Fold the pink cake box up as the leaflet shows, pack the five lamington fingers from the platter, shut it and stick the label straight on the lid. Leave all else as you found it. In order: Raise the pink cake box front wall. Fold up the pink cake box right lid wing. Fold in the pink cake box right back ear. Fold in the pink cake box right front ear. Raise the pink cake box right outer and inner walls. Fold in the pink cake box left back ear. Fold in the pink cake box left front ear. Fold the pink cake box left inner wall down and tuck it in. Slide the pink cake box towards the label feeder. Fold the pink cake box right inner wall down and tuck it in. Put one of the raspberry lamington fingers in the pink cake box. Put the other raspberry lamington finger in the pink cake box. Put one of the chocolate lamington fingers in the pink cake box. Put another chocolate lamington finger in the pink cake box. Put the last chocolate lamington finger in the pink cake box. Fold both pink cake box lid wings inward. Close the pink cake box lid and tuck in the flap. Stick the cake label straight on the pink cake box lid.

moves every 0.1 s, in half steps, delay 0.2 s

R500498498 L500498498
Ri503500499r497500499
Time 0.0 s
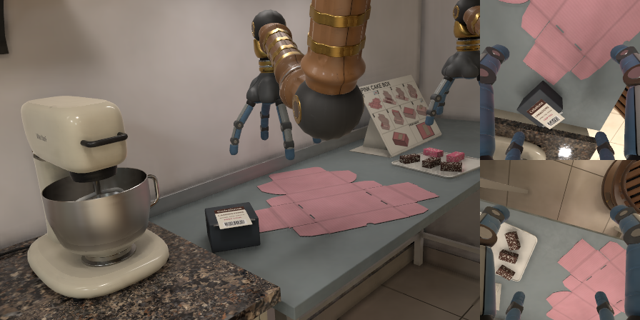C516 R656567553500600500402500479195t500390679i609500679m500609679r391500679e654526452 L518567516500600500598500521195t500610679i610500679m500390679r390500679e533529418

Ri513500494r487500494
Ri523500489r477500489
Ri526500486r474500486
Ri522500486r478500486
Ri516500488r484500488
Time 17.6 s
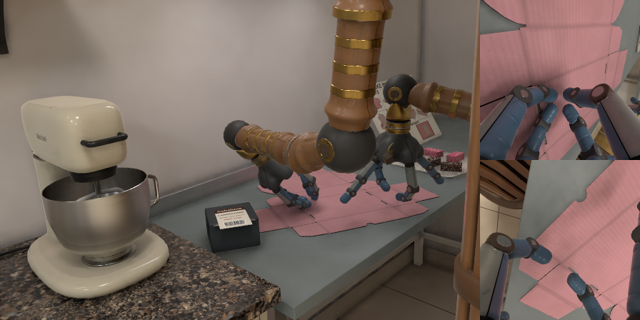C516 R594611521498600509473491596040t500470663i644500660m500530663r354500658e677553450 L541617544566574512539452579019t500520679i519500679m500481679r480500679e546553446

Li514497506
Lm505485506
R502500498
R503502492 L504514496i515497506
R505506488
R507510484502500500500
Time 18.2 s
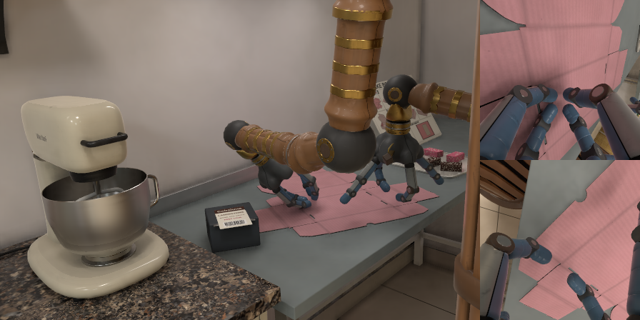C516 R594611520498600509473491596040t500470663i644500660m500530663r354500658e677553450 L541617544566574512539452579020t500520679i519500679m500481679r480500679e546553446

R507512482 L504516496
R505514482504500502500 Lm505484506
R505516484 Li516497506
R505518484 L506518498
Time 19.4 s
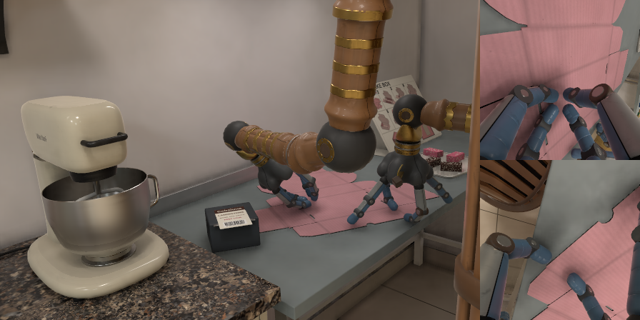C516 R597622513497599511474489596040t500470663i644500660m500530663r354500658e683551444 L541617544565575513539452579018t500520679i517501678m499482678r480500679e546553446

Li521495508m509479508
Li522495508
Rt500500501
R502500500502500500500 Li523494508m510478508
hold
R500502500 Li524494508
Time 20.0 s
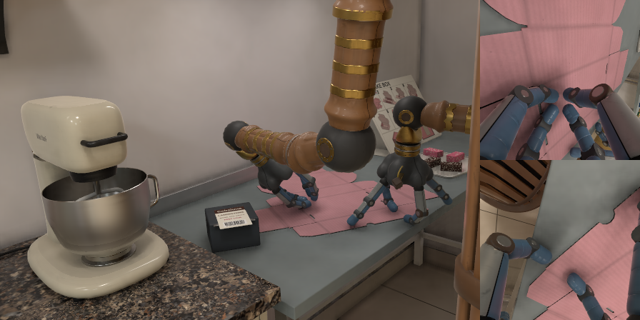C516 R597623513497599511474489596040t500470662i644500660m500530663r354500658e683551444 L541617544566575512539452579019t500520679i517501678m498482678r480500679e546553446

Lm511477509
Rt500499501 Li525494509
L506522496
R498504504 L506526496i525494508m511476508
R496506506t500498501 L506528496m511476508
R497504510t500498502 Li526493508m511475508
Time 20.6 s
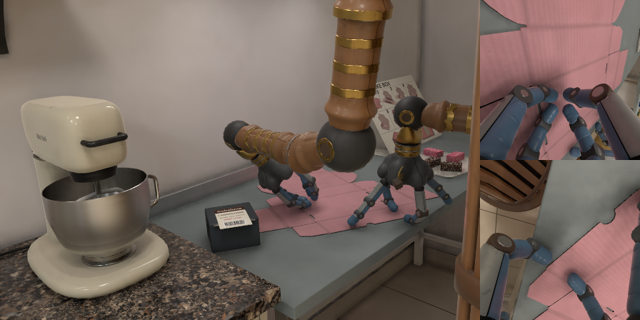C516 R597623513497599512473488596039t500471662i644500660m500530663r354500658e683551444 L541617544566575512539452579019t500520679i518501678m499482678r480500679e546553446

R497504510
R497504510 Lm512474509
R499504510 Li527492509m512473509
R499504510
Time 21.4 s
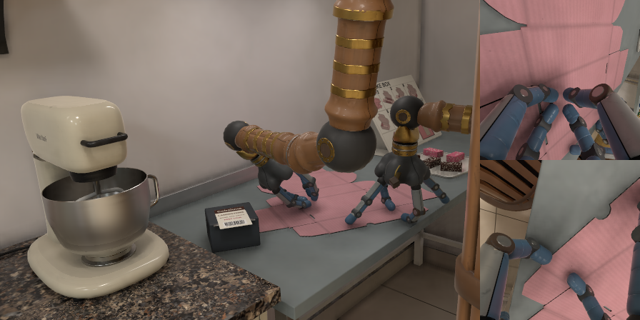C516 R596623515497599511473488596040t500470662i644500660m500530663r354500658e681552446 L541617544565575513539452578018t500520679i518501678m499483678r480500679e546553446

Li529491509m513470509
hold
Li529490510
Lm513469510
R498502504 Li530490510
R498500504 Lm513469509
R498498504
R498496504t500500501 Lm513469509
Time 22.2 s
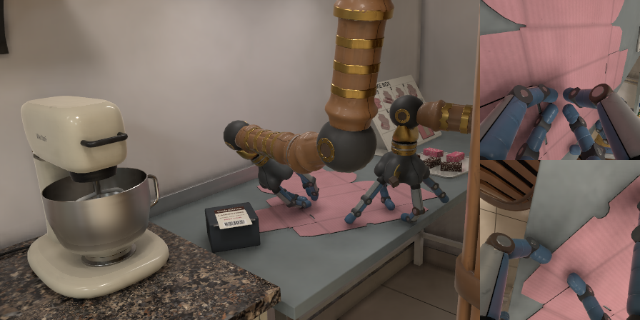C516 R596623515497599511473489596041t500469663i644500660m500530663r354500658e681552446 L541617544565575513539452578019t500520679i519500679m500482679r480500679e546553446

R498494504
R498492502t500502499 Li531491509m513468509
R500492502
R500492502t500503498
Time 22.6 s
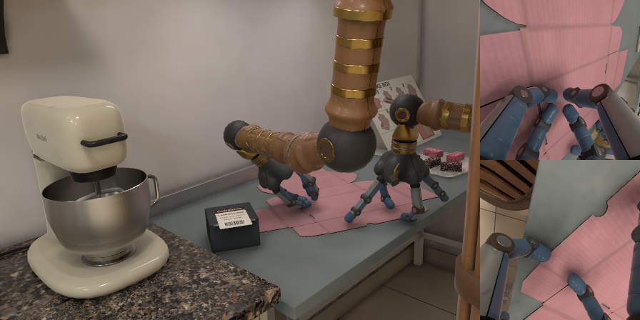C516 R596622516497599512473488596042t500468665i644500660m500530663r354500658e681552446 L541617544565575513539452578019t500520679i519500679m500481679r480500679e546553446

Rt500501498
Li532491509
Lm514467509
hold
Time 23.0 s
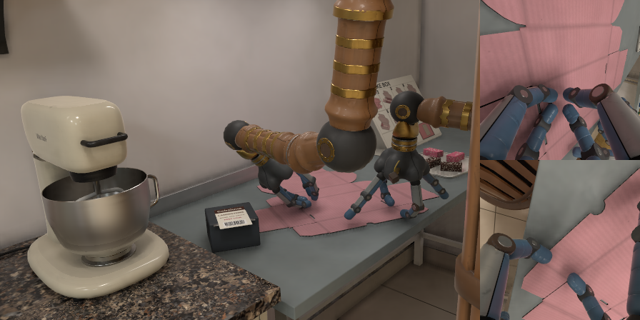C516 R596620516497599512473488596040t500471663i644500660m500530663r354500658e681552446 L541617544566575513539452578019t500520679i519500679m500481679r480500679e546553446

R500502500496500500500
R502506496488500497500 L504532496
R502510494488500497500 L504534496i533491509
R502512494494500498500 L504536496m514466509
R502512496 L506538496
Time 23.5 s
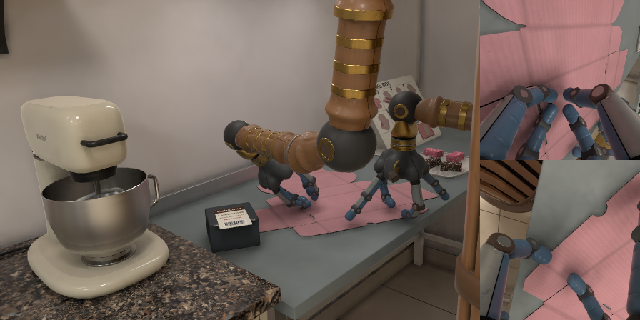C516 R596621515498600507473493596040t500470663i644500660m500530663r354500658e680552447 L541617544566574513539452578019t500520679i519500678m500481678r480500679e546553446

R500512498 L506538496
R498510502 Li535490510m515465510
R496506504 Lm516464510
R497504508 Li536489510
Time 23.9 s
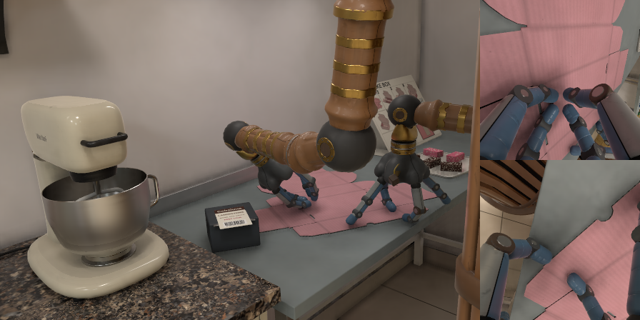C516 R597623514499600506473494596039t500471662i644500660m500530663r354500658e680552447 L541617544565575513539452578018t500520679i518501678m499482678r480500679e546553447

R497504510t500499501 Lm516463510
R497502512 Li537489510m517462510
R497502512m500502502
R497502510t500499501 Li538489510
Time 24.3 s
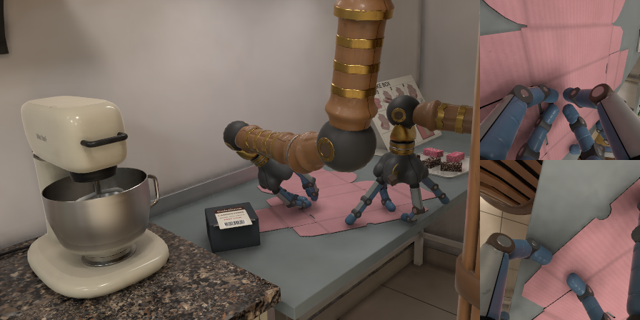C516 R596623515499600505473495596038t500471662i644500660m500529662r354500658e679552448 L541617544565575513540452578018t500520679i518501678m499482678r480500679e546553447

R497504510500500500500m500501501 Li538488510m517461510
R497502510t500501501 Lm518461510
R497500508t500502501 Li539488511m518460510
R497500508t500503500
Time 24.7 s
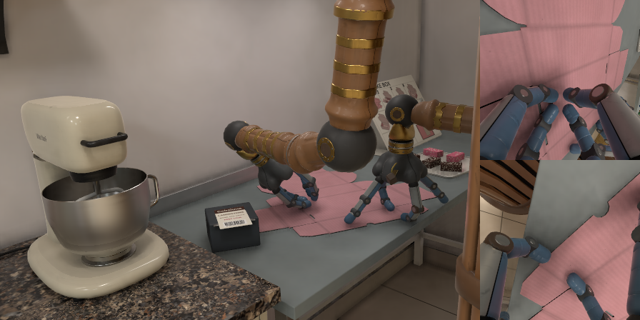C516 R596623516499600505473495596042t500468663i644500660m500529663r354500658e678553449 L541617544565575513540452578019t500520679i518501678m499482678r480500679e546553447

R496498506t500504500
R496496506t500505499 Li540488510m519459510
R496492506t500506498
R497490508t500506497
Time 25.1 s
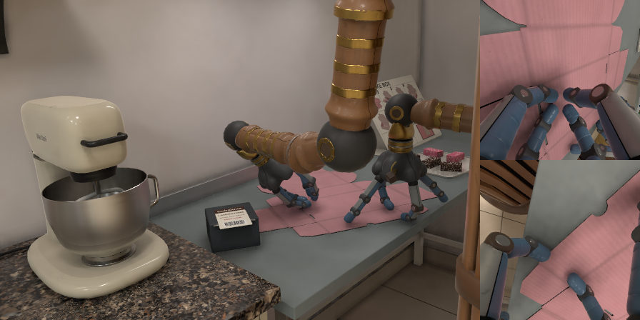C516 R596623516499600505473495596043t500467665i644500660m500530663r354500658e678553449 L541617544565575513539452578019t500520679i518501678m499482678r480500679e546553447

R497490508t500506496 Li541488511m519458510
R497488508t500507495
R495486508
R495488508t500506496 Li541488510
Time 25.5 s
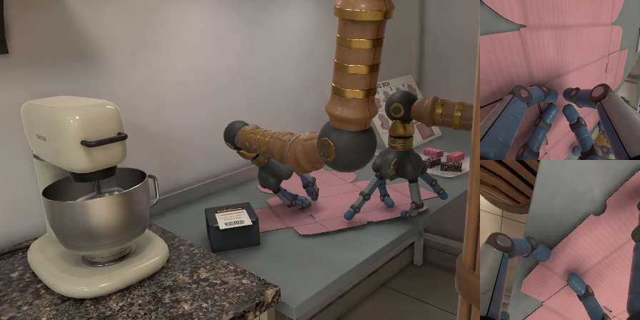C516 R596621517499600505473495596042t500468666i644500660m500530663r354500658e678553449 L541617544565575513539452578019t500520679i518500678m499482678r480500679e546553447

Rt500498500 Li542488510m520458510
Rt500496502
Lm520457510
Rt500498501 Li542488510m520457509
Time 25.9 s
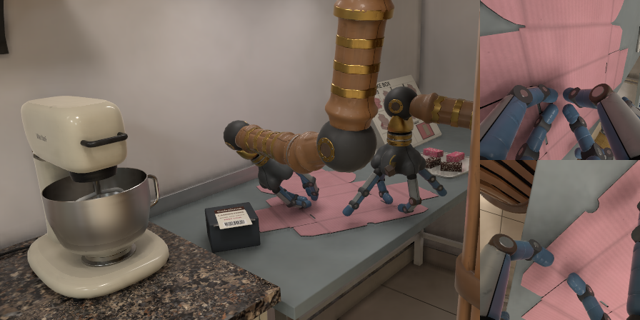C516 R595619517499600505473495596037t500473661i644500660m500530663r354500658e677553450 L541617544565575513539452578019t500520679i518500678m499482678r480500679e546553446

Li543488510
hold
R498502504 Lm520457509
hold
Lm520456509
Li544488510m521456509
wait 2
L504528496
L504516496498498500500
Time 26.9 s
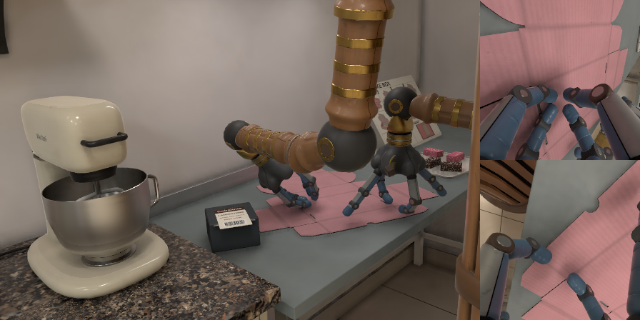C516 R595619518499600505473495596040t500470663i644500660m500530663r354500658e677553450 L541617544565575513539452578020t500520679i519500678m500481679r480500679e546553447

L502506496i542490510
L498500496t500501500i541493508m516458507r499500500
L496500500498500504500i536494507m515462506
L496504504497500510500t500502500i531495505m514467504r498500500
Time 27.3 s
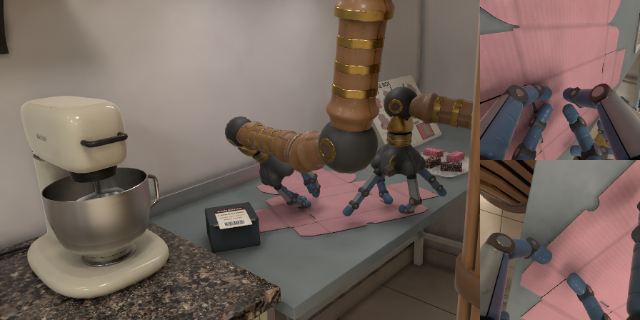C516 R596619518499600505473495596040t500470663i644500660m500530663r354500658e677553450 L542614545565575513539453579029t500520679i529494682m507472682r480500679e546553446

L501504510497500516500t500503500i526496503m512471502r496500500
L503504514495500522500t500502500i520497502m511478502r497500500
L503506518494498526500t500503500i516498501m509482500r496500500
L505506522494498528500t500503500i507499500m507489500
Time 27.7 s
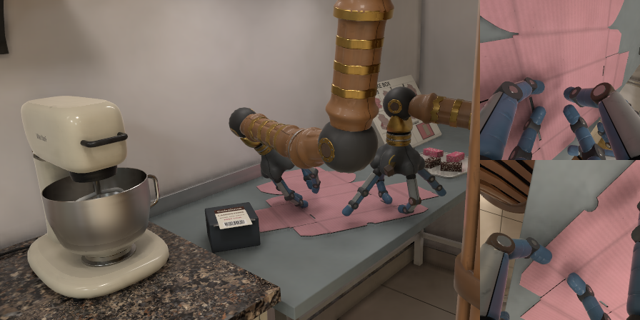C516 R595619518499600505473495596040t500470663i644500660m500530663r354500658e677553450 L542612547558580511543458580046t500523679i543493685m509457685r478500679e547553446

L508508528496496530500t500503500i503500499m504494499r497500500
L510508529496496530500t500503500i499503498m500499499r497500500
L512506531494496528500i494503497m500505498
L514504533494496528500t500503500i486508496m497509498r497500500
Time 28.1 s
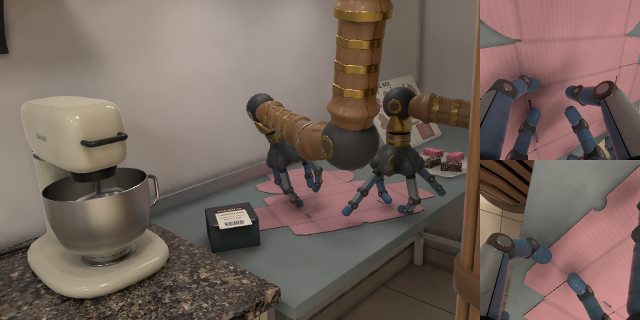C516 R595619518499600505473495596040t500470663i644500660m500530663r354500658e677553450 L542613552540592508548472583057t500526679i549491685m512450684r474500679e548553448

L514500529494496528500i484507496m490516497
L514500527494496528500t500502500i487505497m489515497r498500500
L512502525496496528500m491512497
L509506521496496526500
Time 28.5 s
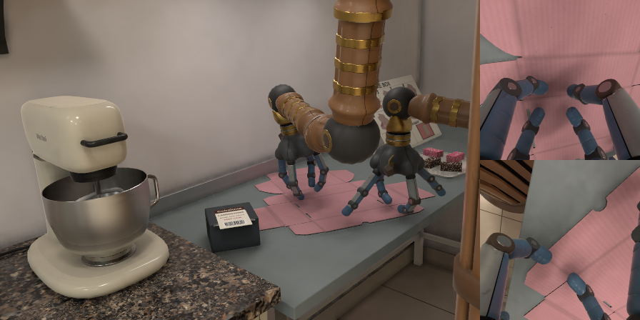C516 R595619518499600505473495596040t500470663i644500660m500530663r354500658e677553450 L543614559519598503550487586048t500529679i535499680m506461682r471500679e551551454

L507512516497498520500i498500499
L505514510499500514500
L504514504501500508500
L502514500500500504500
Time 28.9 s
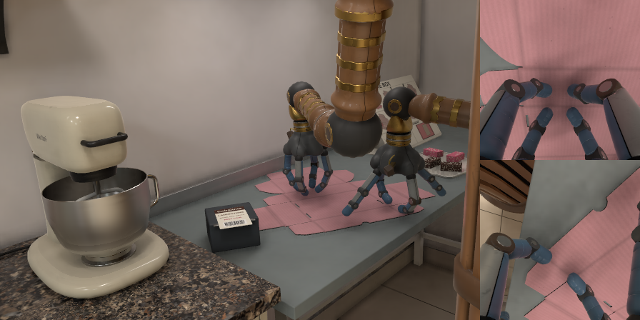C516 R595619518499600505473495596040t500470663i644500660m500530663r354500658e677553450 L545616564503600500549499587041t500530679i530500679m500470679r471500679e553550459

L502512498
L500508498
hold
hold
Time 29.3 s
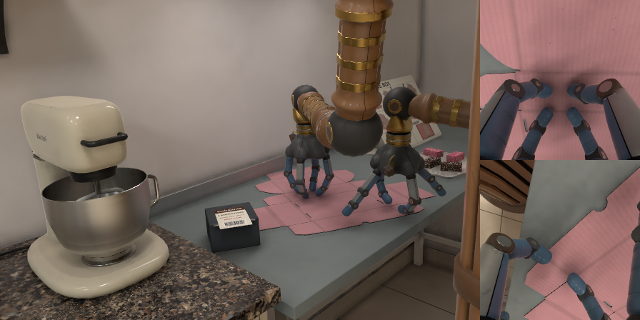C516 R595619518499600505473495596040t500470663i644500660m500530663r354500658e677553450 L545618564500600500549500587040t500529679i530500679m500470679r471500679e554550460

L506506496t500498500i498500500m500503500r502500500
L509506491t500495500i495500500m500505500r505500500
R500500498 L515506487
L519504483t500496500i495500500m499504500r503500500
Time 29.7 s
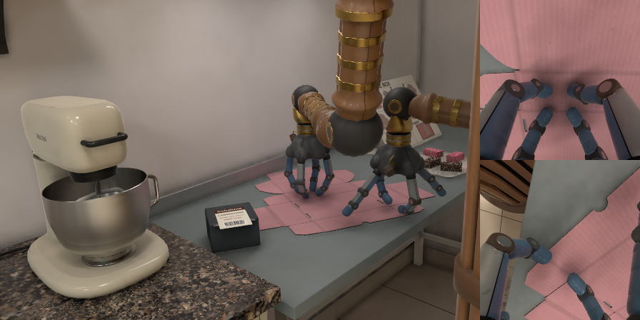C516 R595619518499600505473495596040t500470663i644500660m500530663r354500658e677553450 L545618564500600500549500587038t500528679i529500679m501471679r472500679e554550460

L523504481t500493497i488500495m499511495r511500495
L525504480t500485492i478500487m499522488r522500488
L525502482t500484491i477500486m500523486r523500486
L525498484t500506504i508500505m500492505r492500505
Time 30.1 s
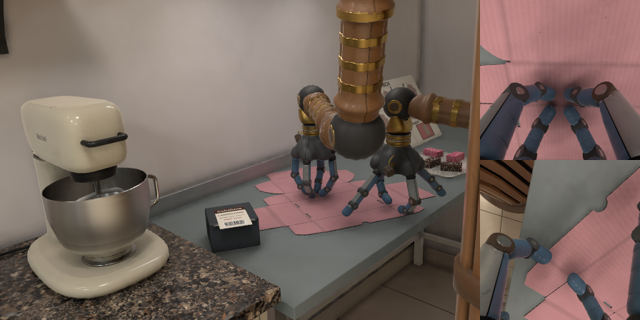C516 R595619518499600505473495596040t500470663i644500660m500530663r354500658e677553450 L550619561499600500549500587021t500520677i520500677m500480676r481500676e554551457

L523500484t500511506
L523500484
L525500482
L525504482t500503501m500497501r496500501
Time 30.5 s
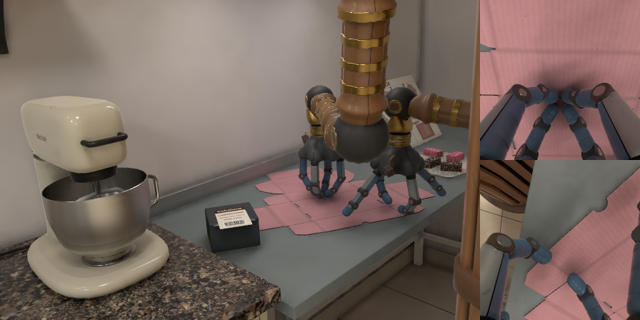C516 R595619518499600505473495596040t500470663i644500660m500530663r354500658e677553450 L555619558499600500549500587021t500520677i520500678m500480677r481500677e555551454

L523504483t500502501i501500500
L521504485i501500500m499498501r497500501
L517504487
L513504489r498500501
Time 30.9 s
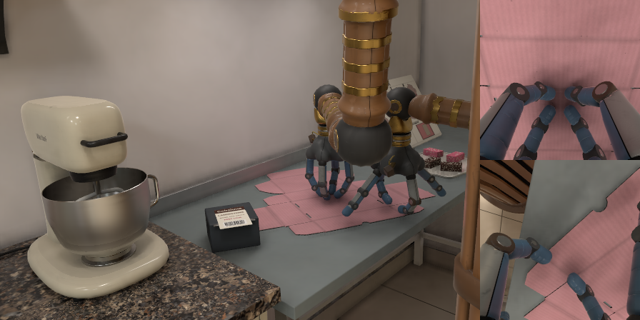C516 R595619518499600505473495596040t500470663i644500660m500530663r354500658e677553450 L560618555499600501549500587028t500524679i524500679m501477679r477500679e555552451

Lm499498501
hold
L502504496
hold
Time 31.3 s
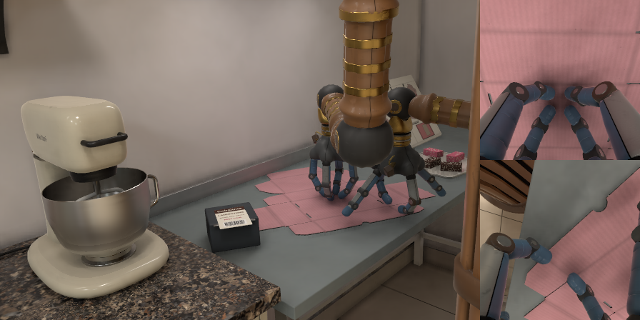C516 R595619518499600505473495596040t500470663i644500660m500530663r354500658e677553450 L562618554500600500549500587028t500524679i524500679m501477679r476500679e556552450

L502502496
L502494496i499500500m498498501
L500486498
L486480505498500496500t500499500m500500499r500499500
L473478514495502490500r501500500
L457484521493502486500
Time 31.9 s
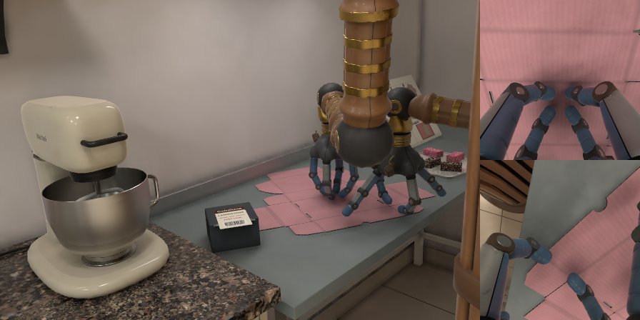C516 R595619518499600505473495596040t500470663i644500660m500530663r354500658e677553450 L562617554500600500549500587030t500525679i524500679m499475680r475500679e556552450

L444488526491502487500m501501500
L432490528491502485500
L422490531491500485500
L416492529491500487500
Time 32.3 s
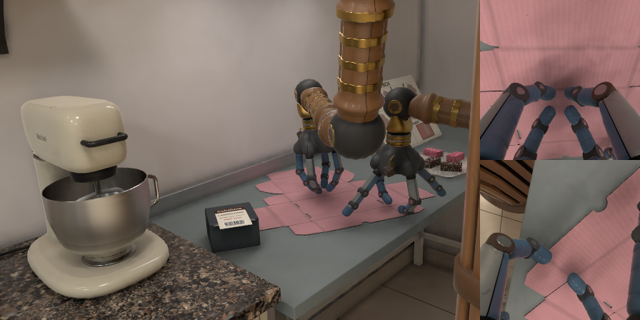C516 R595619518499600505473495596040t500470663i644500660m500530663r354500658e677553450 L552613559510599494551500586028t500524679i523500679m500476679r476500679e554550458

L414494528493500488500
L415494525493500488500
L419494525493498488500
L429496525493500488500
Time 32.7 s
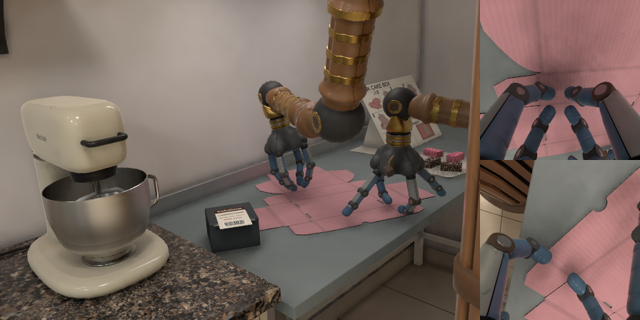C516 R595619518499600505473495596040t500470663i644500660m500530663r354500658e678553449 L533612565521597488551500586028t500524679i523500679m500476679r476500679e549545472

L443502520495500490500
L463512514498500496500
L478522507500500500500
L492520503
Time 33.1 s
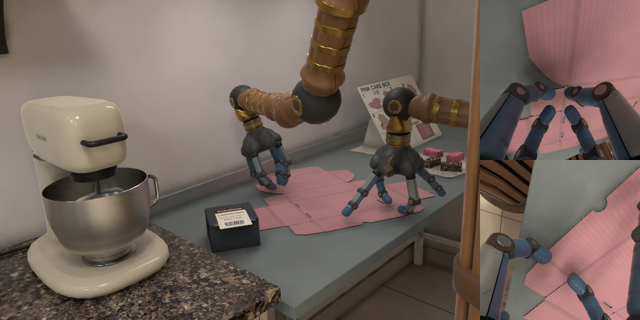C516 R595619518499600505473495596040t500470663i644500660m500530663r354500658e678553449 L519613571530594483550500586028t500524679i523500679m500477679r476500679e540537486

L504512496
L510504495
L514500493
L515498491
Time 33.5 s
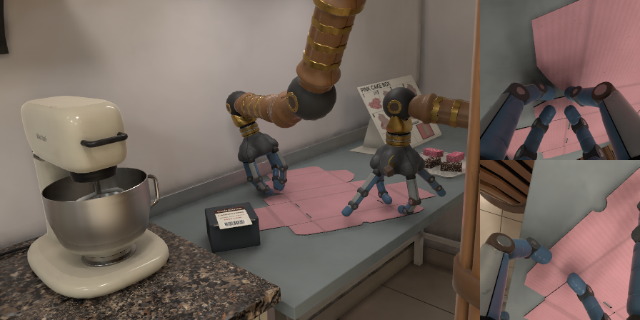C516 R595619518499600505473495596040t500470663i644500660m500530663r354500658e678553449 L518617571530594483550500586028t500524679i523500679m500477679r476500679e538535488

L519500489
L523500488
L525498490
L525498488
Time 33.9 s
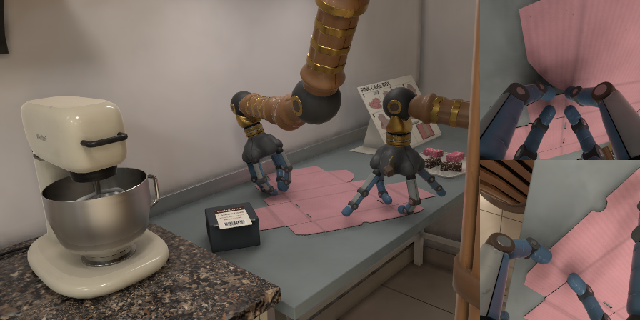C516 R595619518499600505473495596040t500470663i644500660m500530663r354500658e678553449 L521617569529594483550500586028t500524679i523500679m500477679r476500679e540537486

L525500488
L525500488
L525498488
L525500488i501500500
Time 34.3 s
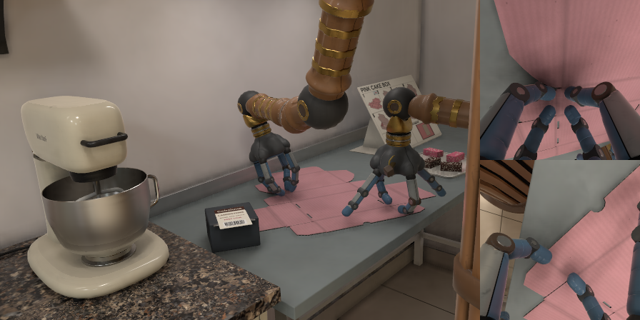C516 R595619518499600505473495596040t500470663i644500660m500530663r354500658e678553449 L527617568529594483550500586028t500524679i523500679m500477679r476500679e543539482

L525500488
L525500488
L525498488
L525498488
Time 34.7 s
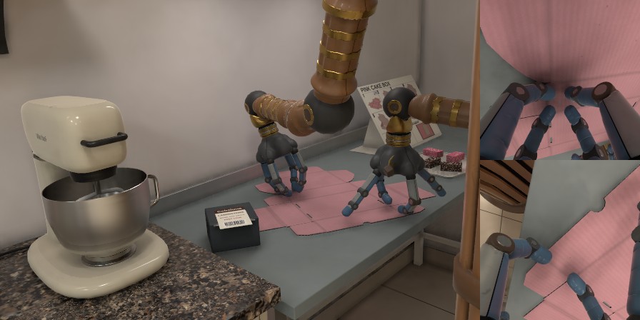C516 R595619518499600505473495596040t500470663i644500660m500530663r354500658e678553449 L532617565529594483550500586028t500524679i524500678m500477679r476500679e545541479

L525500488
L525500488
L525500488
L523498488
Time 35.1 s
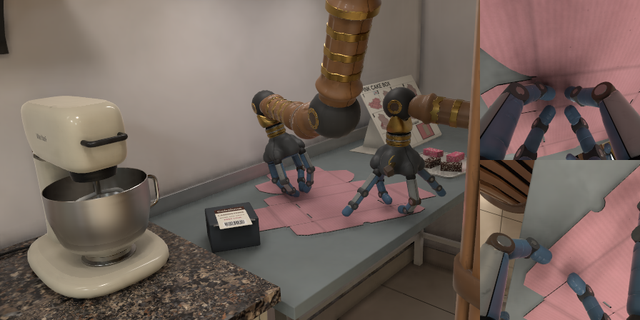C516 R595619518499600505473495596040t500470663i644500660m500530663r354500658e678553449 L537617563529594483550500586028t500524679i524500678m500477679r476500679e547543476

L521498489
L517498491
L514498493
hold
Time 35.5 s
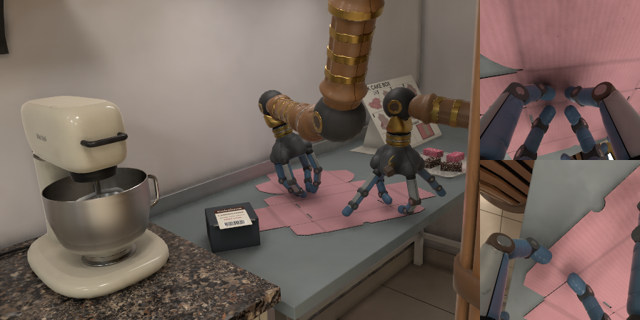C516 R595619518499600505473495596040t500470663i644500660m500530663r354500658e678553449 L542617561529594483550500586028t500524679i523500678m500477679r476500679e549545472

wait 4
L500502498i500500501
hold
L500500498
Li502500501
